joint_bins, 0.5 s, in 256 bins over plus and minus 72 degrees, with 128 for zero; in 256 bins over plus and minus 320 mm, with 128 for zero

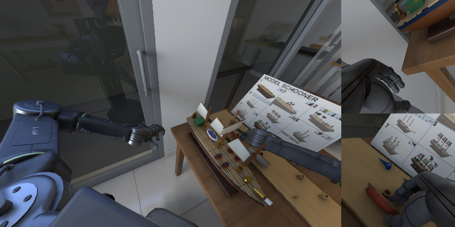R joints 78 44 -104 96 33 -60 111, 604 -208 771, 17 20 -97, 85 -53 4, 23, tips 13 21 105, 20 56 106, 5 58 105, -8 33 55, -18 32 50. L joints 82 67 -117 130 11 -52 88, 453 215 783, 17 -3 -98, -97 17 -17, 21, tips 13 -23 105, 19 -57 105, 5 -56 105, -8 -34 55, -18 -32 50. Torso joints 640. Base. Camera 130 30 1315, 67 26 -69, 35 -94 0

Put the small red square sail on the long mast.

128 128 128 128 128 128 128 11 128 131 128 128 124 128 128 125 128 128 128 128 128 128 128 128 128 128 128 128 128 128 67 128 128 128 128 128 128 128 128 128 128 128 128 128 128 128 128 128 128 128
